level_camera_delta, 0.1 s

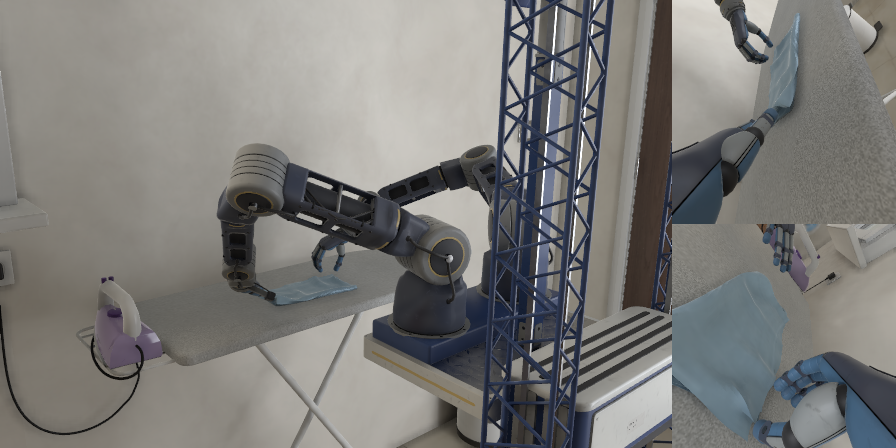R -25 585 1751, -14 98 10, -94 -11 -32, 34, tips 12 16 104, 18 63 105, 4 63 105, -10 63 102. L -221 596 1448, -25 96 16, -23 10 -97, 25, tips 47 -87 62, 22 -120 82, 4 -129 85, -15 -121 82. Camera 1498, 0 25 97, 100 0 0

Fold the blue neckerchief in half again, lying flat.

R501504499499497502501t500500500i500500500m500500500r500500500 L500500500500500500499t500500500i500500500m500500500r500500500
